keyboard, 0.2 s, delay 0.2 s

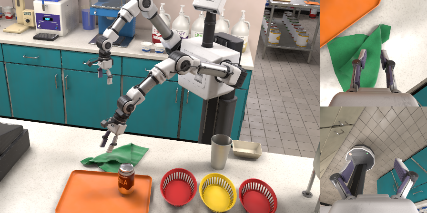R -261 853 1881, 0 100 0, -59 0 80, 96. L -187 948 1365, -38 89 -24, -74 -14 66, 36. Camera 1904, 3 47 88, 100 -6 0

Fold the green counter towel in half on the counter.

L> d15 f1 s2 i1 e6 l4
